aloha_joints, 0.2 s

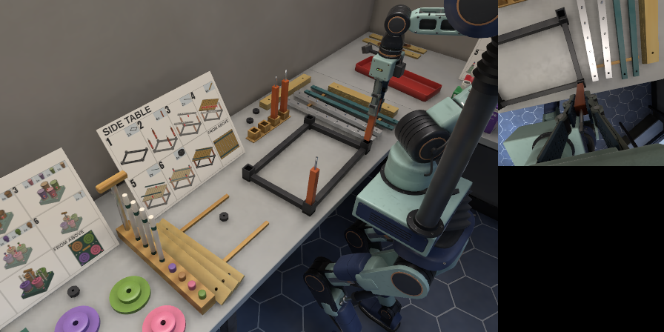R joints 127 53 125 137 -41 82 17, 226 -144 184, 0 0 -100, 4 -100 0, 19. Torso joints 276. Base. Camera -172 908 880, 49 -55 -67, -75 -67 0
[2.219, 0.925, 2.187, 2.394, -0.716, 1.438, 0.290, 0.14, 0.276, 0.000, 0.000, 0.000]

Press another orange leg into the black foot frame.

[2.212, 0.929, 2.161, 2.410, -0.737, 1.419, 0.284, 0.00, 0.276, 0.000, 0.000, 0.000]
